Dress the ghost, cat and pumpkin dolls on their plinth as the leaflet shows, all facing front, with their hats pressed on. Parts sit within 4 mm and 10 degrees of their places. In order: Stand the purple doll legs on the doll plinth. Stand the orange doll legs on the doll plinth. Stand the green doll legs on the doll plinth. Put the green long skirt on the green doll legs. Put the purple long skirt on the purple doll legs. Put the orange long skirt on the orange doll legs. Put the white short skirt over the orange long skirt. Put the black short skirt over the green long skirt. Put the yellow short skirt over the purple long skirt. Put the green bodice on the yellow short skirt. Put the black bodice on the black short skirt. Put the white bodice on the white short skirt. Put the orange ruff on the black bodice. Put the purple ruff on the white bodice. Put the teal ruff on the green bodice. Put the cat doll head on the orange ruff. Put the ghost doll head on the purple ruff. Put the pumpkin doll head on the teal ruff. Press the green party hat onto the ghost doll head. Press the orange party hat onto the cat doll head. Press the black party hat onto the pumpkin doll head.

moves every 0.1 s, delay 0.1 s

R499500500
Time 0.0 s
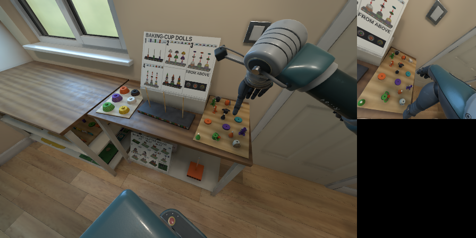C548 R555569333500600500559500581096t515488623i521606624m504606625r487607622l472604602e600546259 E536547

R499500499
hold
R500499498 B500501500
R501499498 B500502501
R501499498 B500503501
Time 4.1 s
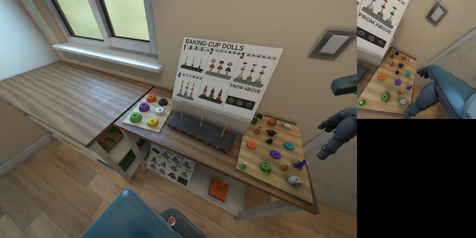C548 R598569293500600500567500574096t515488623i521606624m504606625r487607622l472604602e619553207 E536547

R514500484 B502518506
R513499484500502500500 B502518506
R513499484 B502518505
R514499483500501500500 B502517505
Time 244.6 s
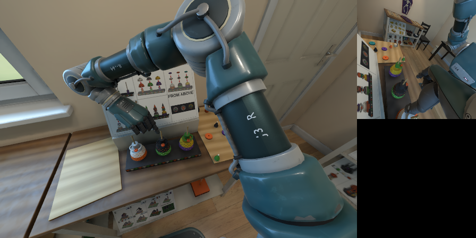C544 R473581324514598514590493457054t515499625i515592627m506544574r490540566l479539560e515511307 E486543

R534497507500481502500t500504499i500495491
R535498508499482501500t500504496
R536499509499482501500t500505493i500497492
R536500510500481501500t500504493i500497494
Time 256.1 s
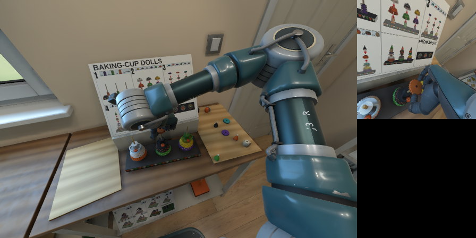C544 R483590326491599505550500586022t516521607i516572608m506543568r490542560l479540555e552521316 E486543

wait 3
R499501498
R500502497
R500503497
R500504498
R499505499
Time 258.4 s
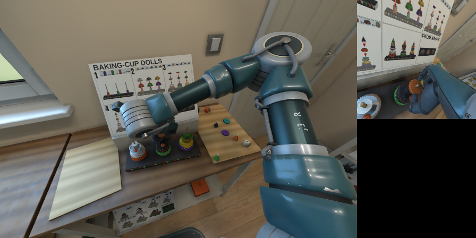C544 R483597326491599505550500586022t516521607i516572608m506543568r490542560l479540555e551525318 E486543

R499510499
R500508499
R500507499
R500506499
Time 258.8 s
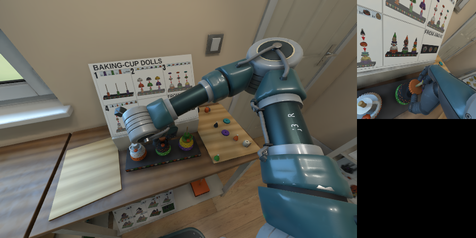C544 R483601326491600505550500586022t516521607i517572608m506543568r490542560l479540555e550527319 E486543

R500505499
R499503499
R499502499
hold
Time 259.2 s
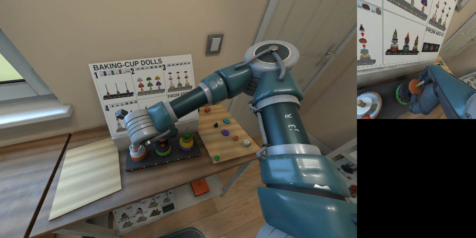C544 R483603326491599505550500586022t516521607i517572608m506543568r490542560l479540555e550529320 E486543

Rt501502500i500498499
Rt500501500i500499500
R500501499t500499500i500501500
Ri500501500
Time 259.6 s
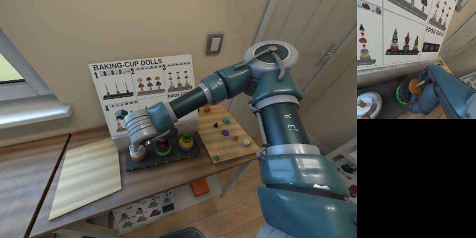C544 R483604326491599505550500586022t516521607i517572608m506543568r490542560l479540555e550529320 E486543

Rt500498500i500502500
Rt498497500i499503500
Rt499496500i499504500
Rm500500502r500500502l500500502
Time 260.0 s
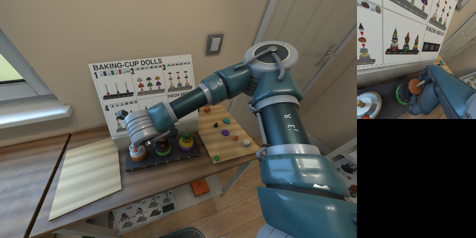C544 R483604326491599505550500586027t515518607i516575608m506543568r490542560l479540555e550529320 E486543

Rt501499500m500500504l500499502
Rm500500505r500500502l500499503
Rr500500502l500500502
Rm500500502r500500502l500500502
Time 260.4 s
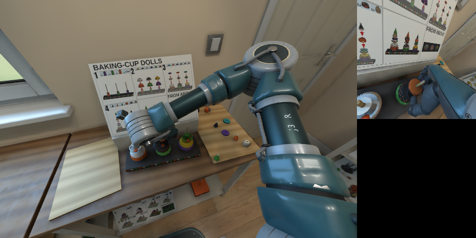C544 R483604326491599505550500586029t516516607i516577608m506543572r490542563l479539557e550529320 E486543

Rm500500501r500500502
hold
Rr500499501
R499499499
R499494498r500499501
R499486498
R500474499l500500501
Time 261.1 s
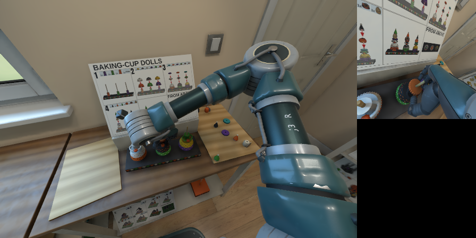C544 R483603326491599505550500586029t516516607i516577608m506543574r490541565l478539559e550528320 E486543

R502465500
R516465504
R532471509e543489484
R544481513500498500500e554498481
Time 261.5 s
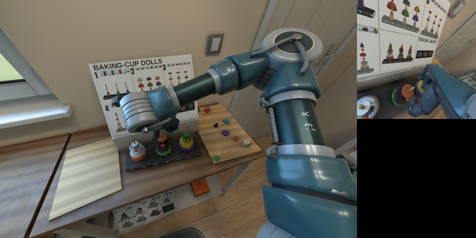C544 R486590327491599505550500586029t516516607i516577608m506543574r490540566l478539560e556523316 E486543

R548490514500497500500e558508479
R550496515500496500500
R551499516500495500500
R550504516501495499500
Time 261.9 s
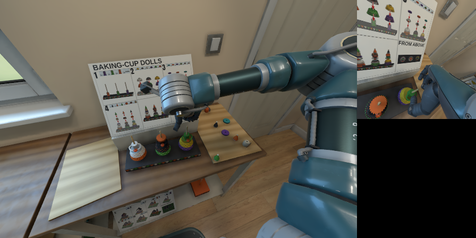C544 R506585333490599504547501588029t516516607i516577608m506543574r490540566l478539560e580525307 E486543

R548508516501494499500
R545513516500493500500
R545517518500492500500
R545520519501492500500
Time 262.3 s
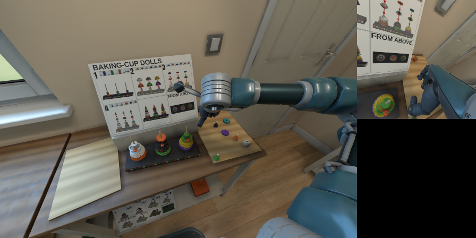C544 R527588341490599503538501592029t516516607i516577608m506543574r490540566l478539560e602537294 E486543

R545521519501492500500
R544523518501493500500
R543525516501493499500
R538530514500494499500
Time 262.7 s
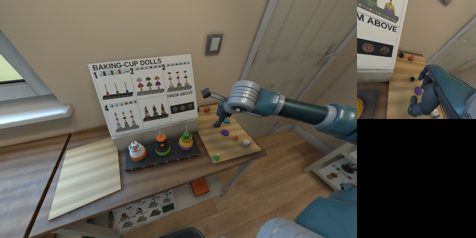C544 R546597349489599503527500596029t516516607i516577608m506543574r490540566l478539560e614551278 E486543

R533533512500496500500
R527533509501497500500
R522531507
R512529504501499500500
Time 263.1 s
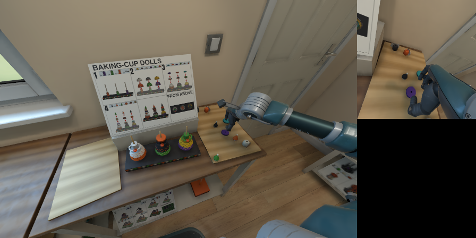C544 R561611355490599502520500598029t516516607i516577608m506543574r490540566l478539560e618557269 E486543

R504527502
R501523500
R500518499
R500513498
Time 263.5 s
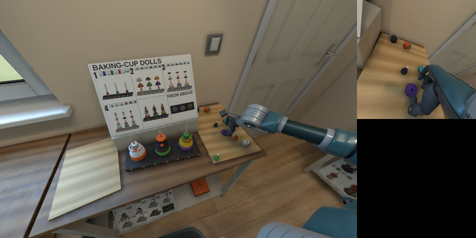C544 R565623357490599502519500598029t516516607i516577608m506543574r490540566l478539560e618558269 E486543

R499508499
hold
hold
hold
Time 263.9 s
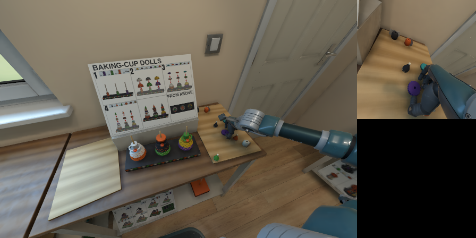C544 R564627357490599502519500598029t516516607i516577608m506543574r490540566l478539560e618558270 E486543

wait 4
R500502499
R500504499
R500505499
R501505499
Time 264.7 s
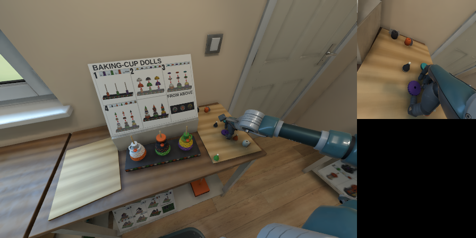C544 R565628357490599502519500598029t516516607i516577608m506543574r490540566l478539560e618558270 E486543

R500505499
R500505499500500500500
R499503499
hold
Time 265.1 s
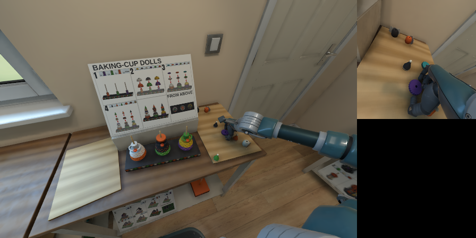C544 R565630357490599502519500598029t516516607i516577608m506543574r490540566l478539560e618559271 E486543

hold
Rt500499500
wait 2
Rt501505500i501495500
hold
Ri501495500
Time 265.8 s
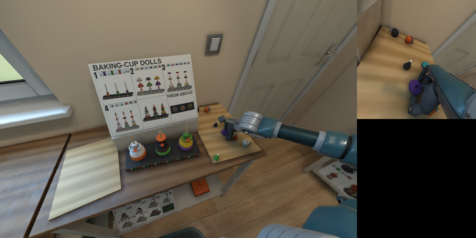C544 R565630357490599502519500598026t516518607i516575608m506543574r490540566l478539560e618559271 E486543

Rt500503500i500495500
Rt499500500i500498500l501500499
Rt499502499i500497498m500500497r500500497l501500497
hold
Rt501504499i501496499m500500497r500500497l501500497
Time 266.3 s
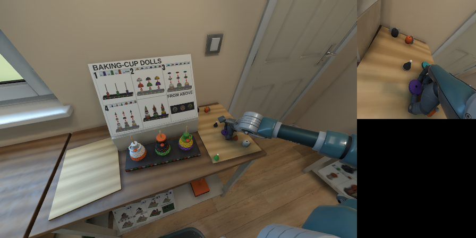C544 R565630357490599502519500598023t516520606i517572607m506543573r490540565l479539559e618558271 E486543

Rm500500497r500500497l501500497
R500499499
R499497499t500503500m500500497r500500497l500500498
R499492499
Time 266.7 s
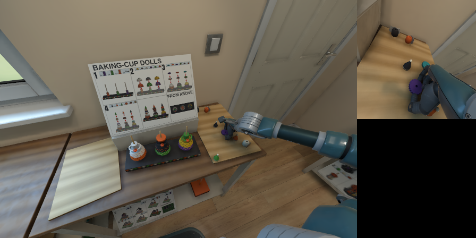C544 R565631357490599502519500598022t517521606i517572607m506543569r490540561l479539555e618559271 E486543

R499486499m500500497r500501498l500501499
R498481499
R497476498
R492472497500501500500m500501499r500501499l500501499
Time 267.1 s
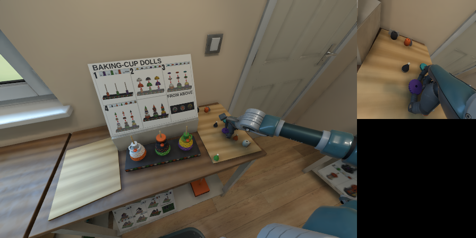C544 R565626357490599502520500598022t517521607i517572607m506543565r490541559l479540553e618558270 E486543

R485469495500502500500
R478466492500504500500
R472465488500505500500
R468465486500505500500e492487517
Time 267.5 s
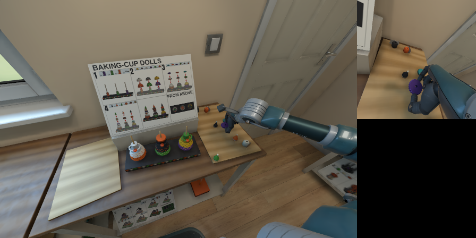C544 R559613355490599503523500597022t517521607i517572607m506544565r490542558l479541552e618557271 E486543

R464466485499505500500e489482522
R461468484499504500500
R459472481
R457474480
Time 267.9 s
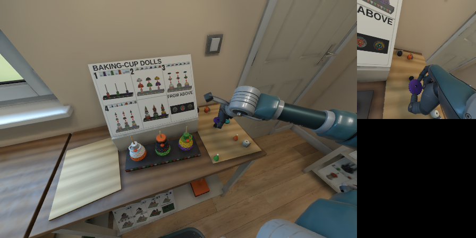C544 R545599349490599503530500595022t517521607i517572607m506544564r490542558l479541552e614550280 E486543

R455475480
R453479481e472472530
R451486482e466471532
R450493483e461474533
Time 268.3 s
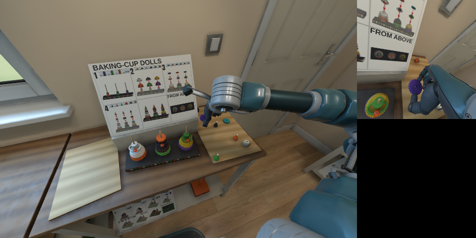C544 R526588341490599503530500595022t517521607i517572607m506544564r490542558l479541552e603540293 E486543

R449497483e456478532
R449498483e453481529
R449498483e449483526
R448498483e446484523
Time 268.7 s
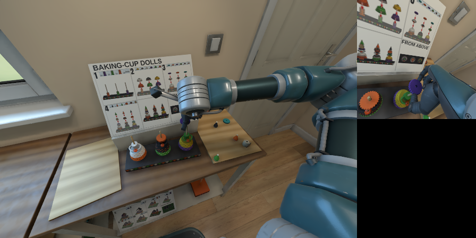C544 R505586334490599503530500595022t517521607i517572607m506544564r490542558l479541552e584529306 E486543

R448499483
R449500484
R450501485
R454502487
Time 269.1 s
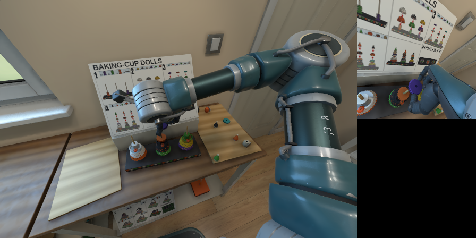C544 R483586327490599503530500595022t517521607i517572607m506544564r490542558l479541552e560523315 E486543

R459503489
R465503490
R469503492
R474503493r500501499
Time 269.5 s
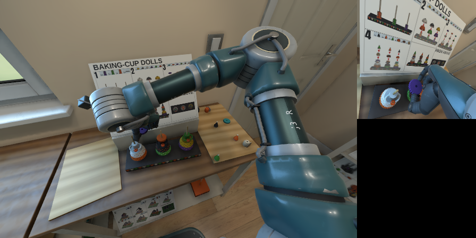C544 R466587322490599503530501595022t517521607i517572607m506544564r490542558l479541552e541523318 E486543

R480504494t500502499i500498500m500500501r500501500l500500501
R487505495m500500502r500500501
R494505497m500500503r500499502l500500502
R498504498i500497499
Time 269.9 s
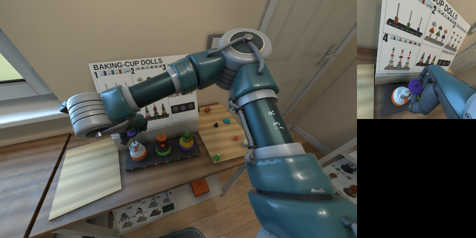C544 R457589320490599503530501595022t517521606i517572608m506544565r490542558l478541553e531523318 E486543

hold
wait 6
R500500499
R500501499
R500503499
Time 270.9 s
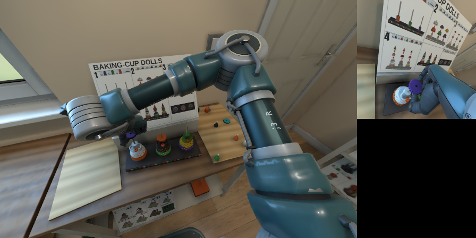C544 R457590320490599503530501595022t517521606i517572608m506544568r490541560l478541554e531524318 E486543

R499504499
R499504499e498499499
R499505498
R500506499
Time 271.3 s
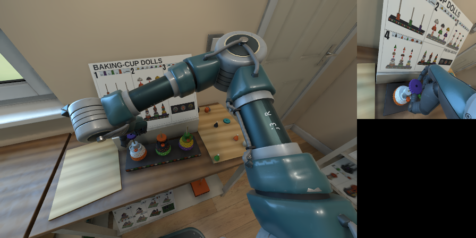C544 R457592320490599503530501595022t517521606i517572608m506544568r490541560l478541554e531524318 E486543

R499506500
R499504499
R499503499
R499502500
